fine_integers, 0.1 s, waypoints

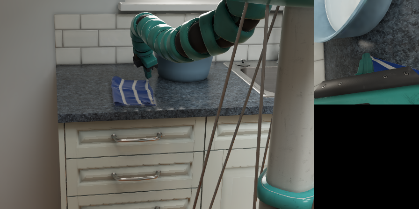R 719 -625 29, 19 -49 -85, -85 35 -39, 0. Camera -407 998 591, 52 -79 -33, -83 -56 3
71915,-62508,2922,15251,-25018,8189,0

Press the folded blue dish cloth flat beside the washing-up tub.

72154,-62751,1664,15275,-25002,8290,0
